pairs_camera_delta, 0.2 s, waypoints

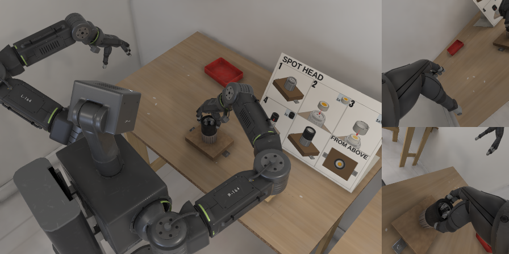R 65 -14 1390, 5 65 76, -85 -37 37, 49, tips 11 10 105, 20 71 105, 5 71 105, -8 36 47, -18 35 42. L -259 -236 1415, 5 65 76, -78 49 -38, 81, tips 13 10 103, 18 -89 104, 3 -90 105, -11 -90 102, -24 -88 86. Base. Camera 1156, -5 -65 -76

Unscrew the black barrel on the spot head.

R: position x=-1 y=+1 z=-1 rotation rx=-1.2 ry=-15.1 rz=-17.0 grip=-14 thumb thumb_x=+3 thumb_y=+21 thumb_z=-3 index index_x=-1 index_y=-14 index_z=-2 middle middle_x=+0 middle_y=-12 middle_z=-2 ring ring_x=+0 ring_y=-1 ring_z=+1 little little_x=+1 little_y=-1 little_z=+1 | L: position x=+0 y=+0 z=+0 rotation rx=+0.1 ry=+0.0 rz=+0.0 | base forward=+0 left=+0 turn_left=+0.0
